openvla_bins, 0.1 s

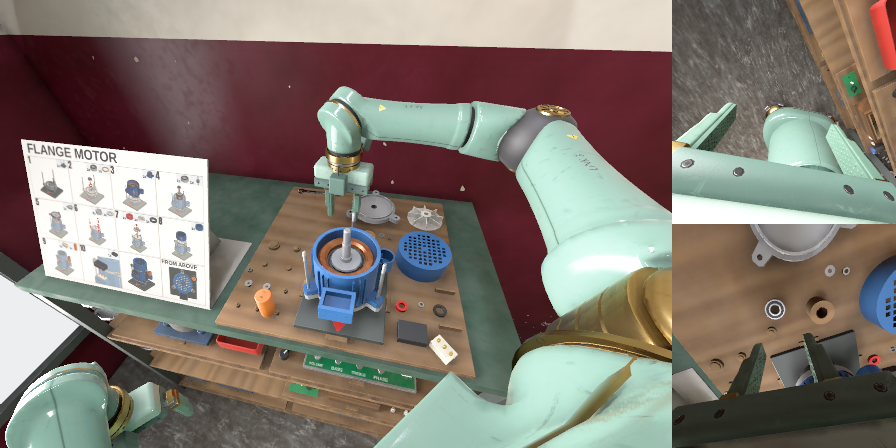R 16 -27 554, 1 75 66, 95 21 -24, 46. L -333 375 438, 0 74 68, 83 -38 41, 110. Base. Head -34 43. Camera 1323, 0 -74 -68

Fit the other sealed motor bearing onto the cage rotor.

128 131 138 129 130 129 108 128 128 128 128 128 128 255 128 128 128 128 128
